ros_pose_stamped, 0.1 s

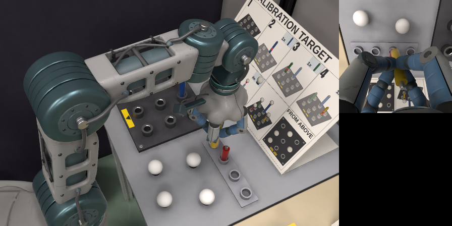R 252 -459 154, 0 -1 -100, 95 -31 0, 11, tips 0 -7 155, 13 0 152, 0 23 157, -13 0 152. Base. Camera -207 -368 823, 60 2 -80, 3 -100 -1
pose: {position: {x: 0.2520, y: -0.4594, z: 0.1536}, orientation: {x: 0.809, y: 0.588, z: -0.003, w: 0.001}}
gripper: {position: 0.0111}
thumb: {thumb_x: 0.0000, thumb_y: -0.0073, thumb_z: 0.1552}
index: {index_x: 0.0126, index_y: 0.0000, index_z: 0.1520}
middle: {middle_x: 0.0000, middle_y: 0.0228, middle_z: 0.1569}
ring: {ring_x: -0.0127, ring_y: 0.0000, ring_z: 0.1524}
base: {forward: 0.0000, left: 0.0000, turn_left: 0.000}

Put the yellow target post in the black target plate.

pose: {position: {x: 0.2846, y: -0.4299, z: 0.1522}, orientation: {x: 0.809, y: 0.588, z: -0.001, w: -0.001}}
gripper: {position: 0.0000}
thumb: {thumb_x: 0.0000, thumb_y: 0.0167, thumb_z: 0.1372}
index: {index_x: -0.0144, index_y: 0.0020, index_z: 0.1320}
middle: {middle_x: -0.0010, middle_y: -0.0222, middle_z: 0.1218}
ring: {ring_x: 0.0173, ring_y: 0.0020, ring_z: 0.1299}
base: {forward: 0.0002, left: 0.0000, turn_left: 0.000}
